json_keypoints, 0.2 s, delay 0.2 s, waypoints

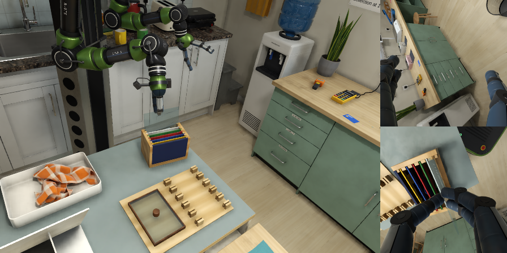R 380 -243 198, 5 7 -100, -50 87 3, 0, tips 0 -7 144, 12 4 143, -12 11 147. L 404 211 238, 79 -2 -61, -61 2 -79, 126, tips 0 75 145, 12 -74 147, -12 -74 147. Base. Camera 686 -1028 779, -18 78 -60, 94 31 12
{"right": {"points": [373.3, -251.2, 317.3, 384.5, -251.8, 197.5, 374.6, -234.5, 198.1], "thumb": [0.0, -7.4, 144.0], "index": [11.5, 4.5, 142.9], "middle": [-11.5, 10.8, 146.5]}, "left": {"points": [308.9, 213.9, 310.7, 359.4, 212.5, 179.7, 448.5, 210.2, 295.5], "thumb": [0.0, 75.2, 145.4], "index": [11.5, -74.0, 146.5], "middle": [-11.5, -74.0, 146.5]}, "base": [0.0, 0.0, 0.000]}

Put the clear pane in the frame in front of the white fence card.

{"right": {"points": [373.5, -250.5, 308.4, 385.6, -251.8, 188.6, 375.7, -234.4, 189.1], "thumb": [0.0, 2.9, 139.4], "index": [11.5, -6.3, 137.6], "middle": [-11.5, 5.1, 144.3]}, "left": {"points": [309.7, 213.9, 311.0, 359.7, 212.6, 179.7, 449.2, 210.1, 295.1], "index": [11.5, -74.1, 146.5], "middle": [-11.5, -74.1, 146.5]}, "base": [-0.2, 0.2, 0.001]}
